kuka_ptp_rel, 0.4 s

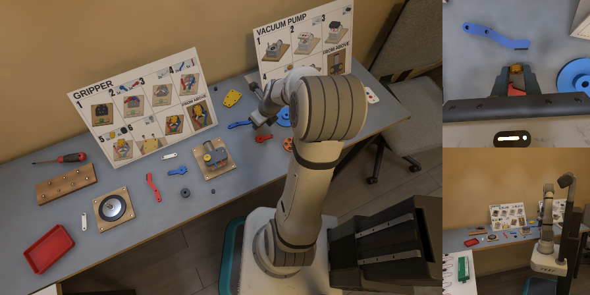R joints 81 16 127 17 29 -53, 159 -424 837, 16 -14 -98, -67 -75 -1, 23. Torso joints 380. Base. Camera 196 114 1651, 10 -46 -88, -99 -14 -3

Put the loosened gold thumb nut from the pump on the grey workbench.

PTP_REL {A1 -5.00, A2 5.57, A3 -9.31, A4 -17.54, A5 15.76, A6 19.12}
GRIP(13.4)
